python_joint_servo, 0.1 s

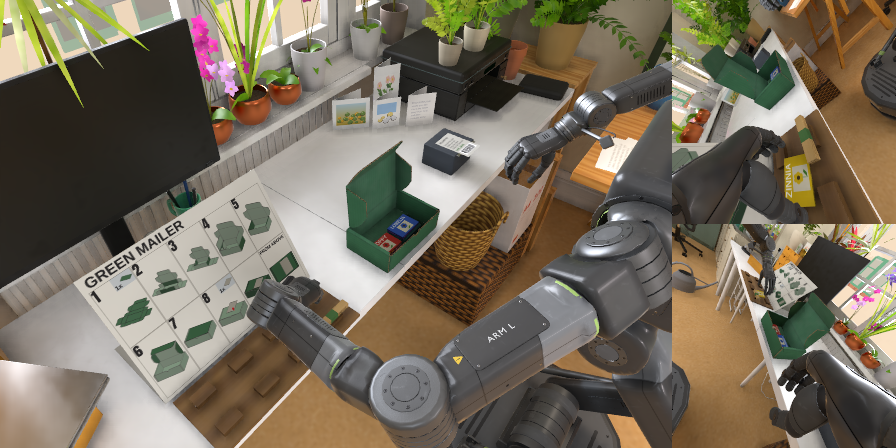R joints 39 97 -64 140 75 -21 -5, 295 -243 877, 11 13 -99, 64 75 17, 31, tips 15 24 124, 21 70 126, 4 70 125, -13 71 122, -28 72 109. L joints 53 66 -64 77 117 -57 -91, 489 385 791, 22 1 -97, -18 98 -3, 88, tips 15 5 125, 21 -98 125, 4 -99 125, -13 -99 122, -27 -97 106. Torso joints 271. Base. Camera 52 760 1609, 48 -54 -69, -76 -65 -2
right.servo_j([0.679, 1.700, -1.120, 2.445, 1.312, -0.361, -0.085])
right.gripper.move(0.031)
right.move_thumb(0.015, 0.024, 0.124)
right.move_index(0.021, 0.070, 0.126)
right.move_middle(0.004, 0.070, 0.125)
right.move_ring(-0.013, 0.071, 0.122)
right.move_little(-0.028, 0.072, 0.109)
left.servo_j([0.934, 1.145, -1.114, 1.336, 2.040, -0.992, -1.596])
left.gripper.move(0.088)
left.move_thumb(0.015, 0.005, 0.125)
left.move_index(0.021, -0.098, 0.125)
left.move_middle(0.004, -0.099, 0.125)
left.move_ring(-0.013, -0.099, 0.122)
left.move_little(-0.027, -0.097, 0.106)
torso.move(0.271)
base.move(0.000, 0.000, 0.000)

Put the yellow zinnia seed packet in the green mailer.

right.move_thumb(0.015, 0.025, 0.124)
right.move_little(-0.028, 0.073, 0.109)
left.servo_j([0.964, 1.099, -1.109, 1.272, 2.019, -1.121, -1.746])
left.gripper.move(0.091)
left.move_thumb(0.015, 0.006, 0.125)
left.move_index(0.021, -0.099, 0.125)
left.move_middle(0.004, -0.100, 0.125)
left.move_ring(-0.013, -0.100, 0.122)
left.move_little(-0.028, -0.100, 0.104)
